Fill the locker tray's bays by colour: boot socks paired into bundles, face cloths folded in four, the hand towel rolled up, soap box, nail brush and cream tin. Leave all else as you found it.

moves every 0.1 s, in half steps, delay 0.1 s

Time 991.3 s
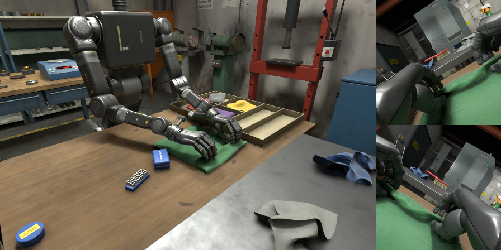C525 R524614429561575473560435454016t515532624i521563625m504563625r487562621l472563609e410585485 L548615452529575440452566558015t515467624i521437625m504437625r488438622l473436609e490584567

R493484504506500506500t500492500i500507500m500507500r500508500l500508500 L496484505506500506500t500511500i500493500m500493500r500492500l500492500
R492482503510500508500t500497500i500503500m500503500r500503500l500503500 L497482507510500508500t500504500i500498500m500498500r500498500l500498500e551484519
R494478502509500511500t500495500i500507500m500506500r500506500l500506500 L497480507511500510500t501506499i500494500m500494500r500494500l500494500e554480517
R495476503510500512500t500498500i500503500m500503500r500503500l500503500 L496482505512498511500t501500500i500497500m500497500r500497500l500497500e552478514
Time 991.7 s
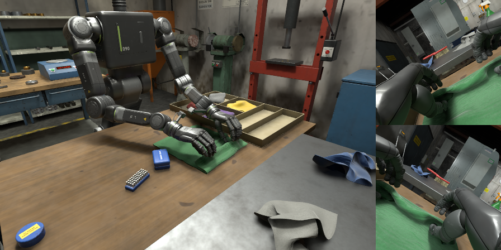C525 R523612429557578476563439451029t515524624i521568625m504568625r487569621l472571609e407584481 L547613454527578444450561561032t515479625i521432625m504432625r488431622l473429609e497583570

R497478502510500512500t500496500i500505500m500505500r500505500l500506500 L498482504510498512500t500502500i500494500m500494500r500494500l500494500e547478506
R496480501512500511500t500498500l500503500 L499480503510500512500t500499500r500497500e544476502
R498482497514502515500t500498500 L503480501515500516500i500498500e546470494
R500484493518502520500 L505482497519500519500m500499500
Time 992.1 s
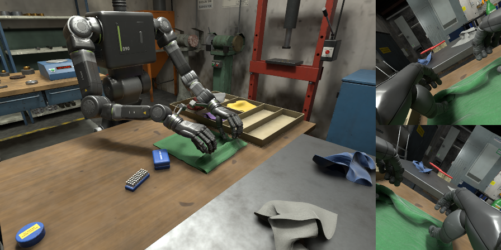C525 R522608430550585482567449447037t515521624i521573625m504573625r487574621l472576609e406582474 L546610455520584450444552565039t515481624i521427625m504427625r488426622l473424609e506578572

R504486488520502520500 L510484493520498520500m500501500
R505488485520502520500r500499500 L513486494520498520500i500499500m501500500l500501500
R505488485520502520500i500499500m500499500 L514486496520498520500i500501500m500501500
R504486488520502520500t500501500l500499500 L513486494520498520500i500499500r500501500
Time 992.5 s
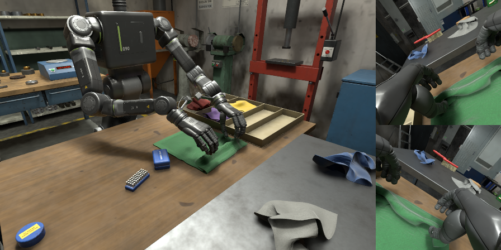C525 R522606428538592493572466440039t515520624i521574625m504574625r487574621l472576609e410577466 L548608454508593463437534570039t515480624i521426625m504426625r488426622l473423609e515571567

R504486488521502522500t501504500i500498500e538462466 L513486494520498520500t500496500i500502500m500501500
R506488487520502520500t500501500i500499500m500499500r500499500 L510488493519498521500t500499500m500501500l500501500
R504488483519502521500t501503500i500499500 L510488493519498521500t500497500
R504488488518502520500t500499500 L510488493519498519500t500501500
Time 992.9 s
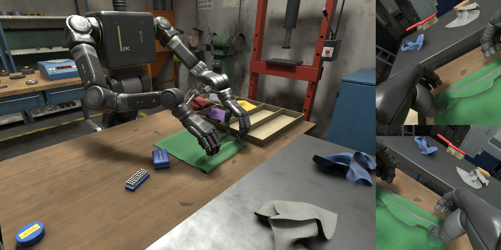C525 R523605425521597509575490435035t515522624i521572625m504573625r487573621l472575609e418569460 L550606453492597478432511573035t515478624i521428625m504427625r488427622l473425609e520564560

R502490492512502511500 L507490496512498511500
R499494498505500504500
hold
L499496503500500500500
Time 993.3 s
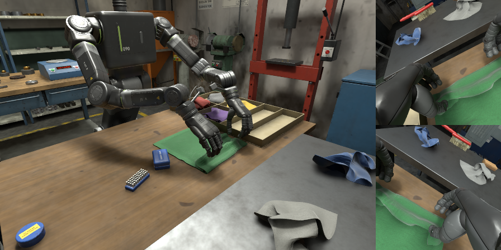C525 R524604423514598516575500434035t515522624i521572625m504572625r487573621l472575609e423564457 L551605453485598485431500572036t515478624i521428625m504427625r488427622l473425609e522559554

hold
R500498500
R502500499t500501500i500499500m500499500r500499500l500498500 Li500499500r500502500l500501500
R503504493503500505500t500504500i500498500 L503504498503500505500t500496500i500502500m500501500
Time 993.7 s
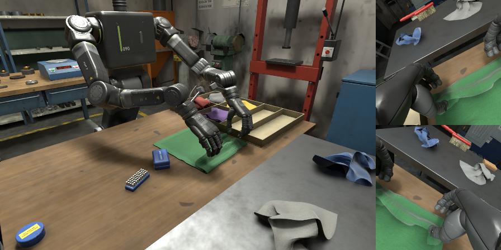C525 R523603423514598516575500434036t515521624i521572625m504572625r487573621l472575609e423564457 L551605453485598485431500572036t515478624i521428625m504427625r488427622l473425609e522559554

R504512488505500511500t500501500r500498500 L510512493509502511500t500499500i500501500m500502500r500502500
R508514483506498513500t500503500r500498500l500498500 L513514491513502516500t500497500i500502500m500501500l499502500
R508516483506498513500t501509498i500495499m500497500r500497500l500497500 L513514491513502516500t500491498i500504499m500503499r500502500l499503500
R507514486508498512500t500502500i500498500m500496500 L512516492511500514500t499500500i500499500m499500500
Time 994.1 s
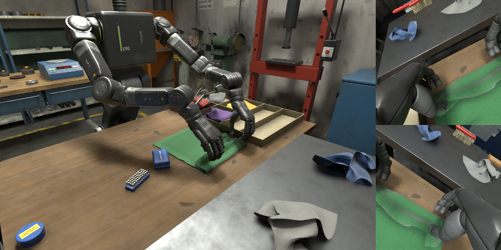C525 R525607421507598520575508435031t515524624i521570625m504571625r487570621l472573609e428560457 L553608452476597492432489573032t515476624i521429625m504429625r488429622l473427609e521556548

R505514490508498512500t500506499i500496500m500498500 L510516493510500512500t500495499i500503500m500502500
R505514492t499497501i500501500m500499500 L505516497505500508500t500504501i500500501
R502516496499500503500t500503500i500498500m500499500 L503518501502500503500t500498500i500501500m500501500
R500520500t500497501i500501500 L499520503t501492498i500503499m500502499r500505500l500505500
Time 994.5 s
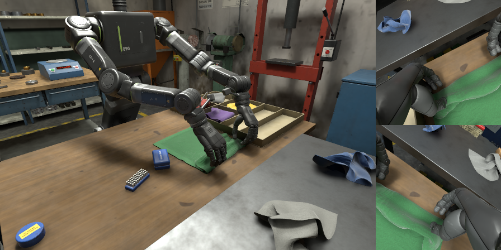C525 R526610418500597524575516436024t515528624i521567625m504568625r487569621l472571609e436553457 L555612450468595498434480572027t515473624i521431625m504431625r488431622l472429609e519549539

R498522501 L498520501t500502500i501500500m500500501r500500499l501500500
R498524501 L501520502t500504501i500499501m500500501r500499500l500499500
R498522501 L500518500
R498512501 L498512501t500504501l500499500
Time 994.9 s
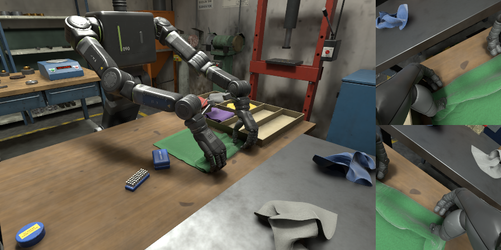C525 R526616418500597523575516436026t515527624i521567625m504567625r487569621l472571609e438552458 L555616450468595498434479572028t515474624i521431626m504431626r488431622l473429609e518548536

hold
Rm500501501 Lm500499500
hold
Rt500502500i500499500m500499501r500498500l500497500 Lt500498500i500503499m500502500r500501500l500503500
R497500502502500503500t500504499m499500500r500494500l500494500 L494502506502500503500t500496499i500504499m500501500r500506500l500507500
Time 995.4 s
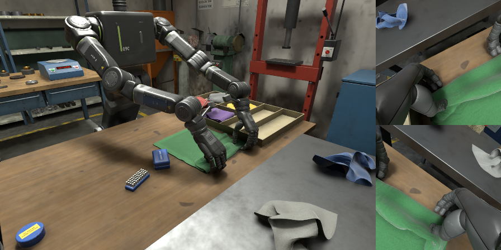C525 R526617418500597523575515436026t515526624i521567625m504567625r487568621l472571609e439552458 L556617450469595498434480572029t515475624i521431626m504432625r488432621l473429609e517548535

R495500503505500504500t501512497i500495499m500498499 L493502507503500505500t501490498i500506498m500503499
R494500506506500506500t502521493i499490497m500495498 L493502507505500504500t501481495i500510498m500505499l500505500
R493500507506500506500t503526490i499487496m501493498 L493502507505500504500t503474491i500514496m500507498
R494500506507500507500t502521491i499489496r500499500l500498500 L493500507505500504500t502477491i500513496m500507498r500502501l500502500
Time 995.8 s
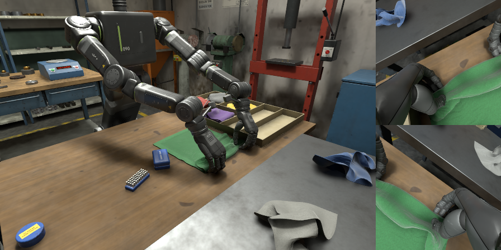C525 R526617418497596526575520436006t517541620i521560623m504563624r487563621l472565609e441550458 L555618451467594500434477572009t516462621i521440624m504436624r488438621l473436609e516547534

R493500504505500508500t501515494i500490497m500495499r500498501l500497500 L493500507505500504500t502484493i499511497m500506498r500503501l500503500
R494500506504500507500r500498501 L493500507505500504500t501484493m500505499r500503501l500504500
R493500507505500504500t502515493i500488497m500496499r500498501l500498500 L493502507503500505500t502484493i499513496m500505499r500503500l500504500
R494500506505500504500t502516492i500487496m500495499r500498500l500497500 Lt502483492r499502500l500504500
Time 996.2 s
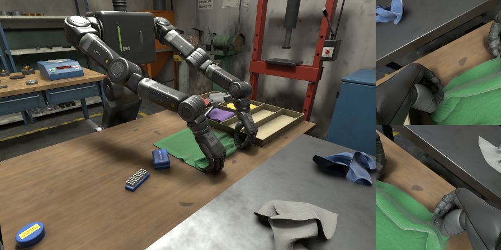C525 R525617419492595529574525437001t517544620i521561624m504560623r488560621l472562609e445544459 L554618451465594503435473571001t516457620i520441624m504442623r488442621l473439609e516544531

R493498504e514478503 L494500506501500502500t502484493m500504499r499502500
Rt501516493m500495499r500499501e499498498 Lt501486494i500512496l500502500
Ri499487496l501498500 Lt502485494i500513496m501504499r500501501
Rt501518491i499486495m500495498 Lt502484493m501505499l500502500
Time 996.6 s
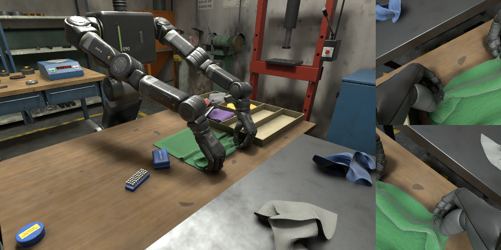C525 R525617419491595531573528438000t517544621i522560624m504558624r488557621l472560609e448540460 L554618452463593504435471571000t517457621i521441625m504443623r487446621l473443609e515543531

Rt501519491m500494498r500499500l500498500 Lt501484493i499514495r500501501
Ri499485495 Lt501480491i498516494m500506498l500502500
R496496505 Lt502479490r500501500
Rt501520491m501494498r500499500l500499500 Li498517494m500506498
Rt501520490i498484494 Lt502478489m500507497l500501500
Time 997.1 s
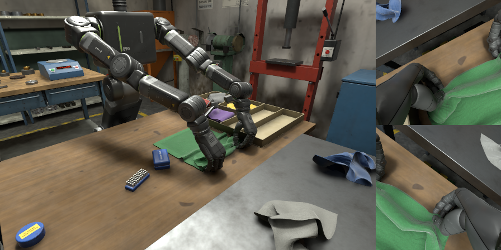C525 R525617420491594531573528438000t517544621i522560625m504557624r488556621l472557609e447541459 L554618452463593504435471571000t517457622i521442625m504444624r487448621l473445609e515543531

Rt500514494i498487496m500495498r500498500l500499500
Rt499506498i499491497m500497499l500499500 Lt502477489i499518493r500501500l500502500
Rl500499500 Lm501507497
Ri499491497
R497496502499500498500l500499500 L498496504t503476489
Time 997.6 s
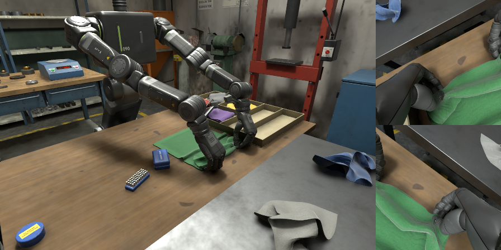C525 R525617420491594531573528438000t517544622i522560625m504557625r488554621l472556609e447541459 L553618452463593504435471571000t515458622i519442626m504445624r488448621l473447609e515543531

R500490500494500494500 L501488502496500493500r500501500
R499482498491500489500e450546478 L502480499490500488500i501519492
R498476501490500488500e446542476 L500478500487500487500t503479490i501518493m500507497
R496476505490500488500t500510497i500490497m500496499 L498476501487500487500t503476488i500520492m500508497l500501500
